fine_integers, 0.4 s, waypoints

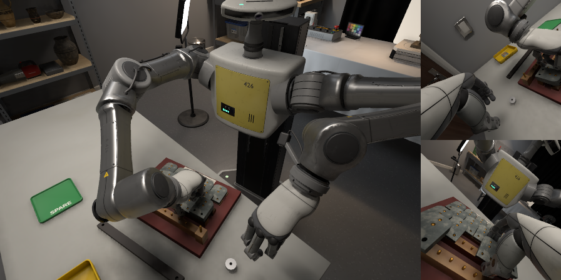R 515 102 50, -10 -2 -99, -99 -10 10, 54, tips 13 15 134, 27 86 136, 7 86 135, -11 46 62. L 527 330 127, 0 0 -100, -97 23 0, 35, tips 14 -25 134, 25 -76 135, 7 -77 135, -11 -43 71. Base. Camera 771 408 589, -58 -50 -64, -63 78 -4
51523,10197,4996,22721,-20455,-945,5450,1273,1501,13412,2658,8579,13559,686,8562,13472,-1077,4622,6156,52678,32965,12710,19461,-24610,46,3543,1432,-2494,13446,2539,-7634,13535,672,-7680,13533,-1074,-4338,7126,0,0,0

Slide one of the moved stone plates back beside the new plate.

51548,10245,4894,22730,-20456,-927,6071,1169,1069,13407,2660,8728,13561,693,8695,13465,-1076,4630,6158,52683,32976,12708,19461,-24609,53,3597,1480,-2489,13369,2535,-7622,13532,665,-7666,13451,-1072,-4337,7135,-5,8,-1
